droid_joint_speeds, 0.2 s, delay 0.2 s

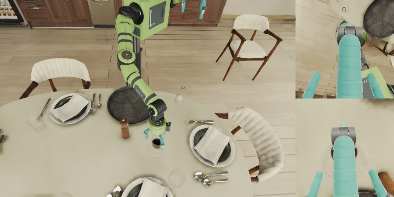R joints 68 48 -83 41 82 -62 -6, 584 -507 135, 19 -11 -98, -1 -99 11, 102. L joints 127 -6 -78 56 118 -115 72, 408 -70 602, 0 0 -100, 0 -100 0, 102. Torso joints 811. Camera 786 -855 937, -41 50 -76, 75 67 4

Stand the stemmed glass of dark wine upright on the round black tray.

[-0.02, 0.00, 0.01, -0.01, 0.00, 0.01, -0.01, 0.00, 0.00, 0.00, 0.00, -0.01, 0.00, 0.00, 0.00, 0.00, 0.000]
